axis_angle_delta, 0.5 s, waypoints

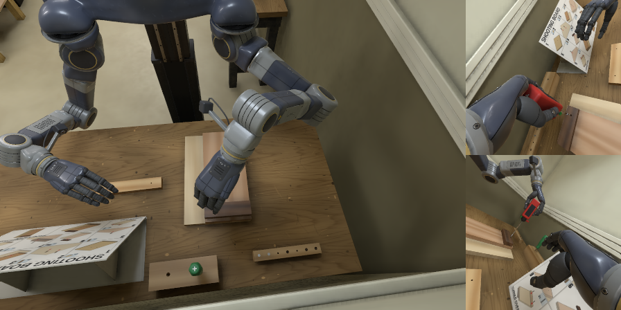R 439 -181 185, 32 56 -77, 39 66 64, 75, tips 15 1 124, 21 92 125, 4 92 125, -13 92 122, -28 94 108. L 494 110 257, 0 -3 -100, -71 71 -2, 30, tips 32 -24 123, 18 -72 126, 3 -67 124, -13 -61 121, -28 -85 110. Base. Camera 692 125 819, -46 7 -89, 11 99 2

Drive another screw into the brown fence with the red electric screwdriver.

right position: 0.0 0.0 0.0; thumb: 0.0 0.0 0.0; middle: 0.0 0.0 0.0; ring: 0.0 0.0 0.0; little: 0.0 0.0 0.0
left position: -0.2 0.0 -0.9; gripper: 1.5; thumb: -0.8 -4.0 -1.8; index: 0.2 2.9 -1.0; middle: 0.1 1.1 -0.4; ring: 0.0 0.0 0.0; little: 0.0 0.0 0.0
base: 0.0 0.0 0.0
